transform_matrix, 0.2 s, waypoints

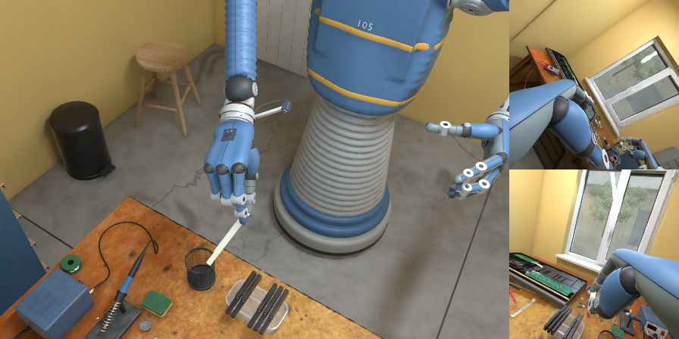R 955 47 296, 36 41 -84, 88 13 45, 3, tips 27 54 198, 30 95 200, 11 72 101, -19 69 90. L 541 408 352, 64 -76 -3, -76 -64 11, 154, tips 26 17 196, 37 -167 199, 7 -168 200, -22 -169 194. Camera 1557 406 1190, -60 -34 -73, -53 85 4
right matrix: -0.295 0.884 0.364 0.955 0.903 0.133 0.409 0.047 0.313 0.449 -0.837 0.296; gripper: 0.003; thumb: 0.027 0.054 0.198; index: 0.030 0.095 0.200; middle: 0.011 0.072 0.101; ring: -0.019 0.069 0.090
left matrix: 0.100 -0.759 0.644 0.541 0.051 -0.642 -0.765 0.408 0.994 0.109 -0.026 0.352; gripper: 0.154; thumb: 0.026 0.017 0.196; index: 0.037 -0.167 0.199; middle: 0.007 -0.168 0.200; ring: -0.022 -0.169 0.194

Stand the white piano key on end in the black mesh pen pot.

right matrix: -0.056 0.936 0.347 0.971 0.833 -0.148 0.534 -0.008 0.551 0.319 -0.771 0.304; gripper: 0.000; thumb: 0.032 0.081 0.189; index: 0.034 0.068 0.189
left matrix: 0.099 -0.759 0.644 0.541 0.049 -0.643 -0.765 0.408 0.994 0.107 -0.026 0.352
